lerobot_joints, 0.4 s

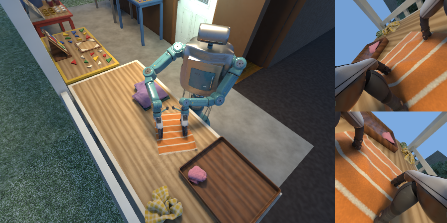R joints 67 36 -78 75 58 -41 16, 604 -179 820, 1 0 -100, 87 48 1, 96, tips 15 -10 124, 21 103 125, 4 104 125. L joints 43 -10 -54 73 -14 -96 79, 518 -19 823, 1 1 -100, -88 -48 -2, 96, tips 15 10 124, 21 -104 125, 4 -105 126. Torso joints 311. Base. Camera 1300 96 1970, -61 -19 -77, -35 94 4
{"right_j1.pos": 67.0, "right_j2.pos": 35.8, "right_j3.pos": -78.4, "right_j4.pos": 75.4, "right_j5.pos": 58.1, "right_j6.pos": -41.1, "right_j7.pos": 15.8, "right_grip.pos": 100, "right_thumb_x.pos": 15.1, "right_thumb_y.pos": -10.5, "right_thumb_z.pos": 123.6, "right_index_x.pos": 21.2, "right_index_y.pos": 102.9, "right_index_z.pos": 125.2, "right_middle_x.pos": 3.9, "right_middle_y.pos": 104.3, "right_middle_z.pos": 125.5, "left_j1.pos": 43.4, "left_j2.pos": -9.8, "left_j3.pos": -54.1, "left_j4.pos": 73.0, "left_j5.pos": -14.0, "left_j6.pos": -96.4, "left_j7.pos": 78.6, "left_grip.pos": 100, "left_thumb_x.pos": 14.7, "left_thumb_y.pos": 10.0, "left_thumb_z.pos": 123.7, "left_index_x.pos": 21.2, "left_index_y.pos": -104.3, "left_index_z.pos": 124.7, "left_middle_x.pos": 3.7, "left_middle_y.pos": -104.5, "left_middle_z.pos": 125.5, "t1.pos": 311.0, "forward.pos": 0.0, "left.pos": 0.0, "turn_left.pos": 0.0}

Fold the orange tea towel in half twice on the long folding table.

{"right_j1.pos": 66.5, "right_j2.pos": 35.6, "right_j3.pos": -78.4, "right_j4.pos": 74.8, "right_j5.pos": 58.1, "right_j6.pos": -40.4, "right_j7.pos": 15.5, "right_grip.pos": 100, "right_thumb_x.pos": 15.1, "right_thumb_y.pos": -10.4, "right_thumb_z.pos": 123.6, "right_index_x.pos": 21.2, "right_index_y.pos": 104.6, "right_index_z.pos": 125.3, "right_middle_x.pos": 3.9, "right_middle_y.pos": 104.0, "right_middle_z.pos": 125.4, "left_j1.pos": 43.2, "left_j2.pos": -9.8, "left_j3.pos": -54.1, "left_j4.pos": 72.4, "left_j5.pos": -14.1, "left_j6.pos": -95.7, "left_j7.pos": 78.8, "left_grip.pos": 100, "left_thumb_x.pos": 14.8, "left_thumb_y.pos": 10.1, "left_thumb_z.pos": 123.8, "left_index_x.pos": 21.2, "left_index_y.pos": -104.5, "left_index_z.pos": 124.8, "left_middle_x.pos": 3.8, "left_middle_y.pos": -104.7, "left_middle_z.pos": 125.5, "t1.pos": 311.0, "forward.pos": 0.0, "left.pos": 0.1, "turn_left.pos": 0.0}
